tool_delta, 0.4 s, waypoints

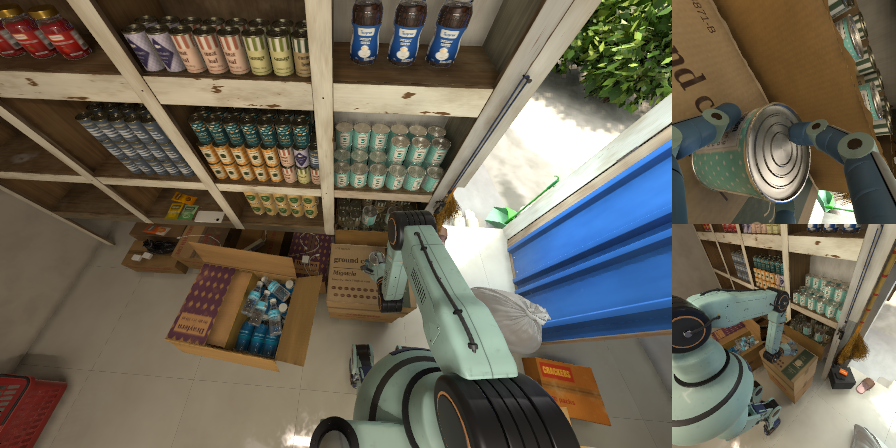R 184 946 406, -4 46 89, 86 -44 26, 56, tips 0 -47 146, 11 7 146, -41 25 146. Base. Camera 1079, 0 85 53, 100 0 0

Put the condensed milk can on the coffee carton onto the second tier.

R507504496500499500482t500527493i473484478m533480488 B500500500
